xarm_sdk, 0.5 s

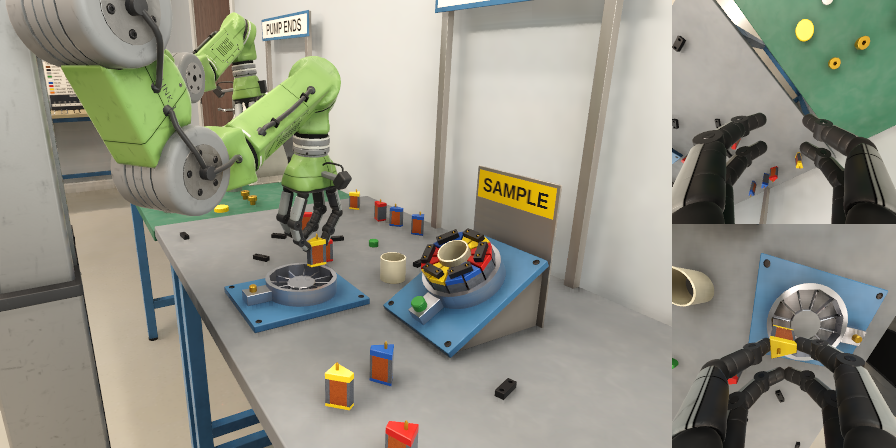R 292 -42 973, -2 7 -100, -97 -25 0, 23, tips 18 -19 147, 18 19 147, -18 6 143, -18 -6 143. L 390 461 1080, 10 -9 -99, 64 77 0, 39, tips 18 28 147, 18 -28 146, -18 -28 146, -18 27 146. Base. Camera -62 -785 1263, 46 83 -31, 88 -48 -1
right.set_servo_cartesian([291.8, -42.3, 973.0, 179.8, 4.3, -75.7])
right.set_gripper_position(152)
right.move_thumb(18.4, -19.3, 146.5)
right.move_index(18.4, 19.2, 146.7)
right.move_middle(-18.4, 6.1, 142.6)
right.move_ring(-18.4, -6.0, 142.6)
left.set_servo_cartesian([389.7, 461.2, 1080.2, -179.8, 7.9, 140.1])
left.set_gripper_position(266)
left.move_thumb(18.4, 27.8, 146.6)
left.move_index(18.4, -27.7, 146.4)
left.move_middle(-18.4, -27.7, 146.4)
left.move_ring(-18.4, 27.4, 146.5)
base.move(0.0, 0.0, 0.0)

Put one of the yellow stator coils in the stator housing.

right.set_servo_cartesian([295.0, -46.5, 966.8, 179.9, 4.2, -75.7])
right.set_gripper_position(53)
right.move_thumb(18.4, -6.3, 141.5)
right.move_index(18.4, 0.3, 139.7)
right.move_middle(-18.4, -0.7, 139.5)
right.move_ring(-18.4, 0.8, 139.5)
left.set_servo_cartesian([389.8, 461.2, 1080.2, -179.9, 7.9, 140.1])
left.set_gripper_position(269)
left.move_thumb(18.4, 27.6, 146.3)
left.move_index(18.4, -28.5, 146.6)
left.move_middle(-18.4, -28.5, 146.6)
left.move_ring(-18.4, 27.8, 146.6)
base.move(0.1, -0.1, 0.0)
